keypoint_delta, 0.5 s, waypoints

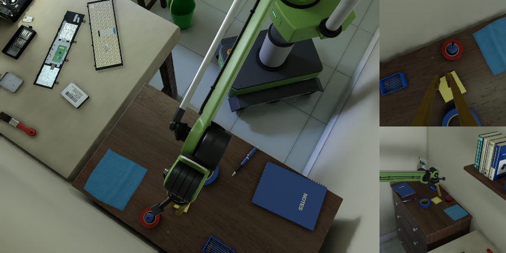R -58 911 -2, -14 96 -23, -75 4 66, 15. Camera 1826, -2 96 27, 100 2 0

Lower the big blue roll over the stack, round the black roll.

R530497666553490476561513523
